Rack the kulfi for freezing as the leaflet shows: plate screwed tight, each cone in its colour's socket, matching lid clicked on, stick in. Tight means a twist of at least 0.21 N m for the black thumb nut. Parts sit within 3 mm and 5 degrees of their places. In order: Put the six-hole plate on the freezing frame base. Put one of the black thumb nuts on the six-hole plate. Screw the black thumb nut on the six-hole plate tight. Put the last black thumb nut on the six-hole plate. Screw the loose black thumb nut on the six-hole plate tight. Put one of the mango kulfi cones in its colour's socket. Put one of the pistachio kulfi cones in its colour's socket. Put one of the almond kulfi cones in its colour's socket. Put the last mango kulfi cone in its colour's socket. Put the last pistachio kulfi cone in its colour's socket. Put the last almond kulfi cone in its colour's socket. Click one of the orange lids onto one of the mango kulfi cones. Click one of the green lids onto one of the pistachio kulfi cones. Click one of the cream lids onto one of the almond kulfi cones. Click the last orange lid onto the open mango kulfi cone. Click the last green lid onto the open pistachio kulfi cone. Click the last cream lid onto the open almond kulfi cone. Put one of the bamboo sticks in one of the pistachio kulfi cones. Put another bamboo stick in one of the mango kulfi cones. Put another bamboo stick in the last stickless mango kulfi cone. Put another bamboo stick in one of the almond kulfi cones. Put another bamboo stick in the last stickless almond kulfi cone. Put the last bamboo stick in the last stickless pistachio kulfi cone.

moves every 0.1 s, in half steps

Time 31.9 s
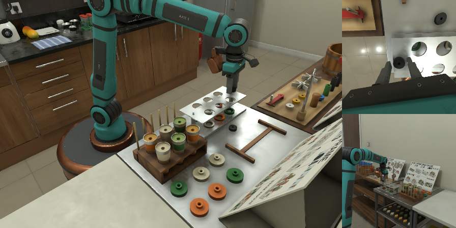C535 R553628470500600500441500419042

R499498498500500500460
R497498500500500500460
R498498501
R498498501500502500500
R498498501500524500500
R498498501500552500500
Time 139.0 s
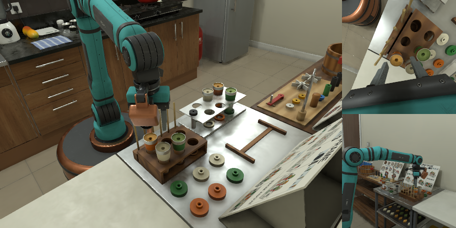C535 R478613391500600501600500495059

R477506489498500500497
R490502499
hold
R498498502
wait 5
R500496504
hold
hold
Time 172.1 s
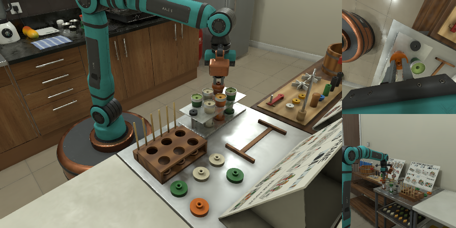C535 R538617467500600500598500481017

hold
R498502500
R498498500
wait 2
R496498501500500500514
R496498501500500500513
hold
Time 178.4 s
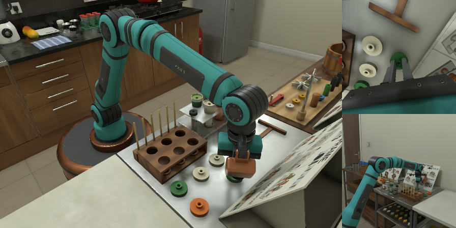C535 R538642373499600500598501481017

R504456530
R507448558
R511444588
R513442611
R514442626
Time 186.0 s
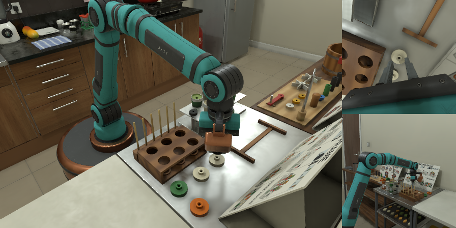C535 R527636389500600500598500481031

R501514504
R501526504
R498532502
R498530502
R498524502500500500500
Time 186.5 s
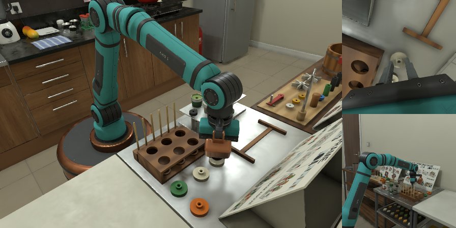C535 R527642390500600500598500481031

hold
R500504502500500500469
hold
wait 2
R498496502
R498486502
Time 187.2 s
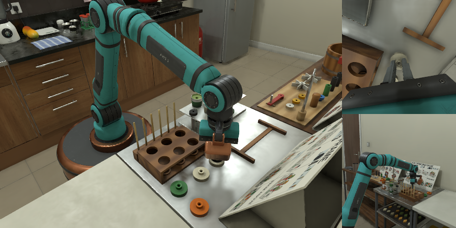C535 R527643390500600500598500481017

R499470504
R499442506
R501416514
R500392531
R500382553
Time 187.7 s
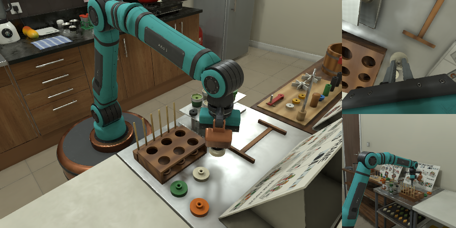C535 R527631391500600500598500481017

R497390582
R498412606
R498440627
R498460639
R497474645
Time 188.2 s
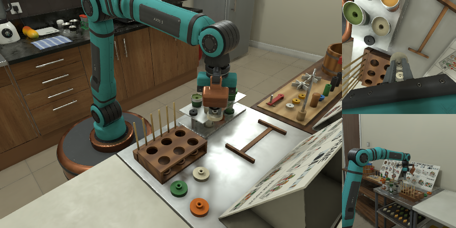C535 R527613414500600499598500481017

R497480645
R497484645
R499484643
R499488633
R497494615
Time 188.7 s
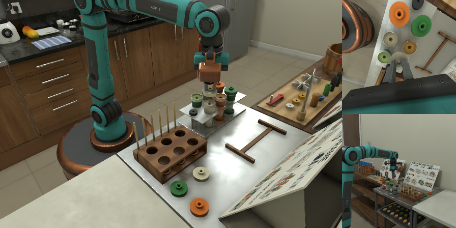C535 R527610444500600499598500481017

R498502584
R498506555
R499506529
hold
hold
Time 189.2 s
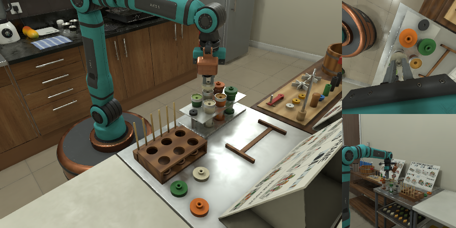C535 R527611456500600500598500481017

hold
hold
hold
R498498500
R496498499
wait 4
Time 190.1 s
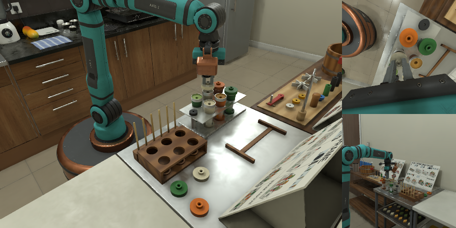C535 R527611456500600500598500481017

R500508502
R501518504
R500528502
R498532502
R498528500
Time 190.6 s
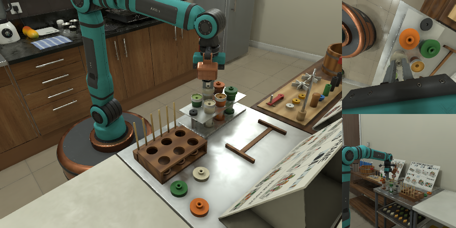C535 R527616456500600500598500481017

R498520500
R498512502
R498506502
R498502500
R500500500
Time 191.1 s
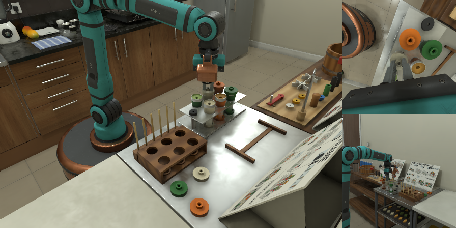C535 R527617456500600500598500481017

R498498500
hold
hold
R498498502500500500514
R498498502500500500513
hold
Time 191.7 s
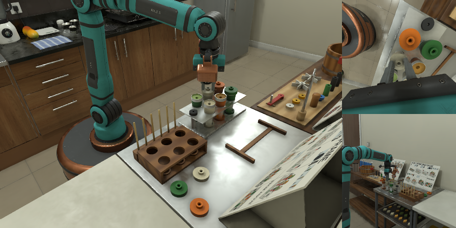C535 R527617456500600500598500481030

R498498500
R498490500
R500478498
R497466484
R493462461
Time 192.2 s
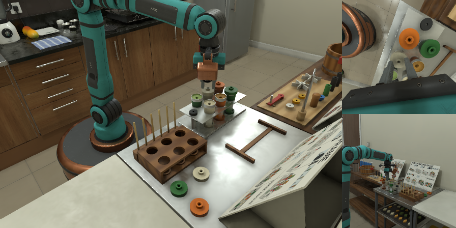C535 R527615456500600500598500481030

R488472425
R481490392
R477508366
R475522356
R474528352
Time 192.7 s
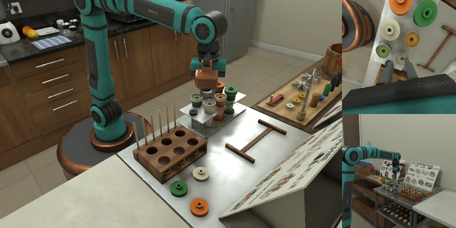C535 R524613433500600501598500481030

R474532352
R476532352
R476532352
R476532352498500500504
R474532352
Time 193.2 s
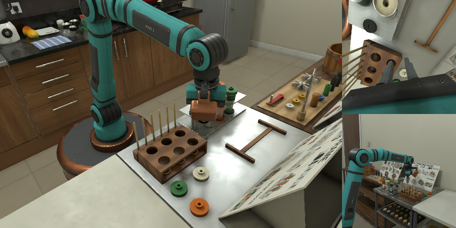C535 R519621401500600501598500481034

R474534352498500500497
R476534352
R476534352
R476534354
R478534362
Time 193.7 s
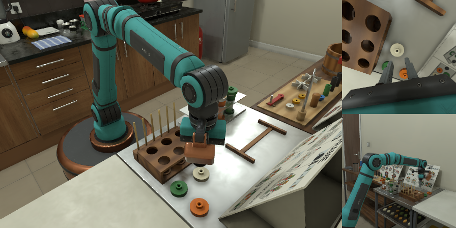C535 R513628368500600501598500481031

R480534374
R483530397
R489526429
R493518461
hold
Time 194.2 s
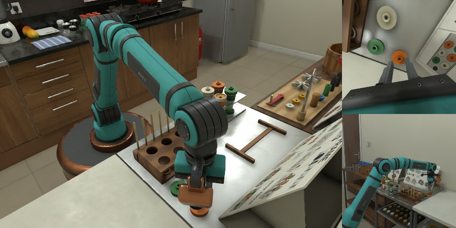C535 R510635347500600501598500481031

hold
hold
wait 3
R501496504
hold
hold
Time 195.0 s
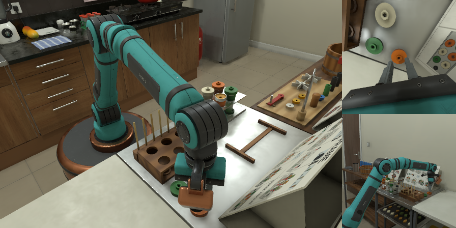C535 R510636347500600500598500481031

hold
R498504502
R498512502
R499526504
R501532504
R501530504
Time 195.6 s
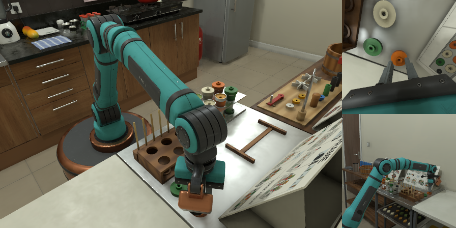C535 R510640347500600500598500481031

R498524502
R498512502
R498504502500500500469
hold
hold
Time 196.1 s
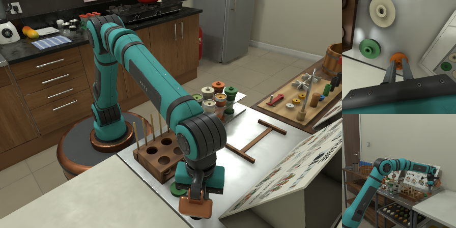C535 R510643347500600500598500481017

hold
R500496502
R500486502
R501474506
R504460524
R511452547
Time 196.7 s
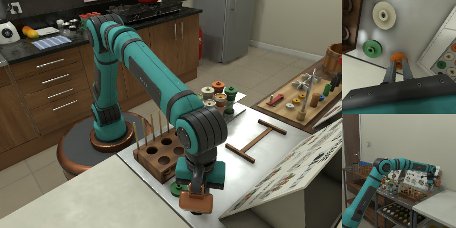C535 R511639349500600500598500481017

R521448579
R528446607
R534446626
R536448636
R536452638
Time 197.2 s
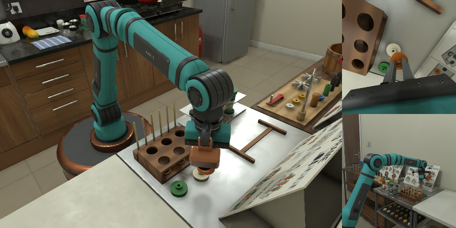C535 R517629373500600500598500481017

R536454638
R536452638
R538452637
R538452637
R537452640
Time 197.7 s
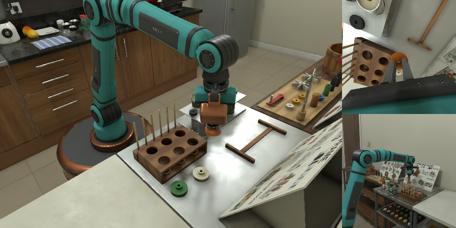C535 R526619402500600500598500481017

R537452640
R537452640
R538454637
R536460638
R534470628
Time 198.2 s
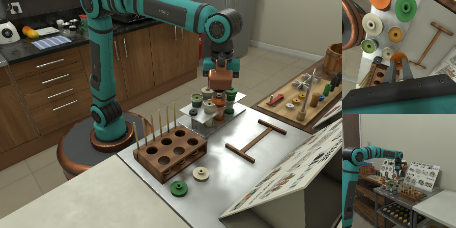C535 R534610432500600500598500481017

R529484611
R521502577
R513514546
R506514521
hold
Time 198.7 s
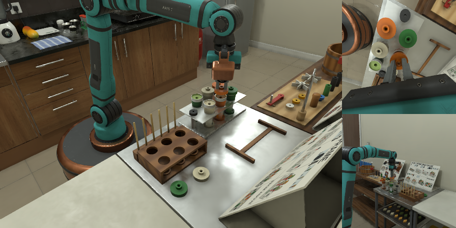C535 R538611445500600500598500481017

hold
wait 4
R496498499
hold
hold
hold
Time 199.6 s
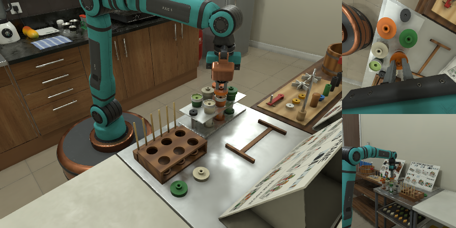C535 R537611445500600500598500481017

hold
R500508502
R501518504
R501526504
R498528502
R498526500
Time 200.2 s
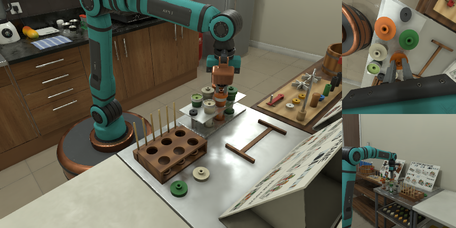C535 R538615445500600500598500481017

R498522500
hold
hold
R498500500
R498498500
R498496500
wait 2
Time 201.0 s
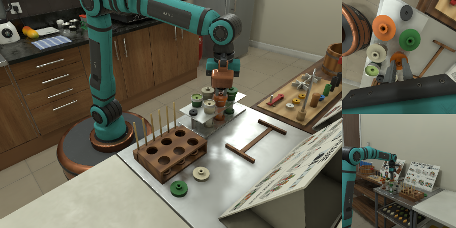C535 R538617445500600500598500481017

R498496502500500500514
R498496502500500500513
hold
hold
R498492500
R498480500
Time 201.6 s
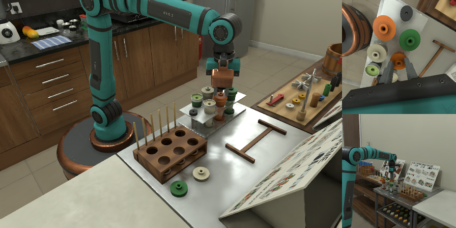C535 R538617445500600500598500481030

R491468487
R481462465
R465472433
R451490401
R441508383
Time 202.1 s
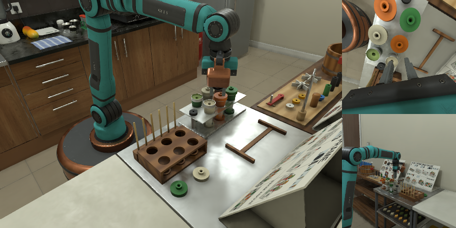C535 R532612433500600501598500481030

R435520374
R433528370
R433532370
R432532368498500500504
R435532370
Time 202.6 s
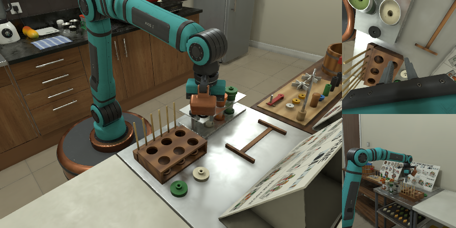C535 R518618405500600501598500481034

R435532370
R435532370
R435534370
R433536370
R438540379
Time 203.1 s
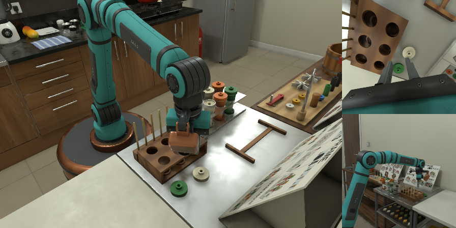C535 R504626376500600501598500481034

R445546394498500500503
R458546420
R474542450498500500497
R487530476
hold
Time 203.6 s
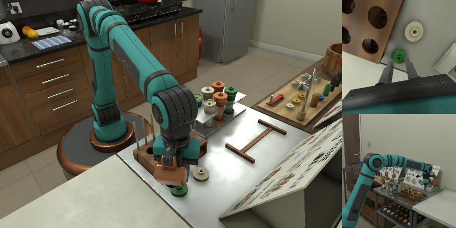C535 R497635362500600501598500481032

hold
hold
hold
R500498502
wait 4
R501496504
hold
hold
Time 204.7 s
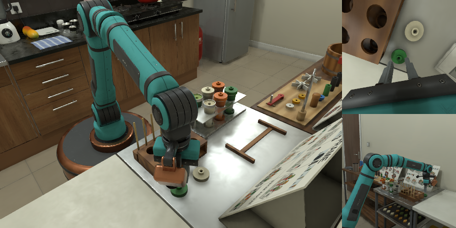C535 R497636362500600500598500481032

hold
R498504502
R499512504
R499524504
R499532504
R498532502
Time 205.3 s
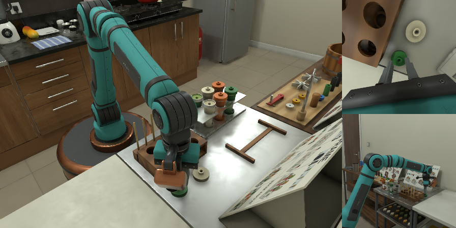C535 R497639363500600500598500481032

R498524502
R500514502
R500504502500500500468
hold
hold
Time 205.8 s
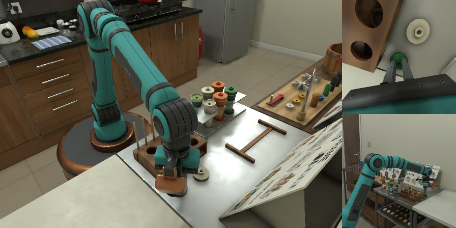C535 R497643363500600500598500481017

hold
R498494502
R498484502
R498468502
R501436508
R503408516
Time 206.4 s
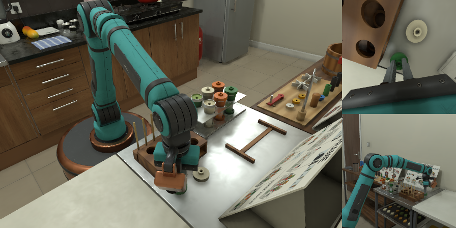C535 R497639363500600500598500481017

R507386537
R512378561
R520394592
R526418617
R530450635
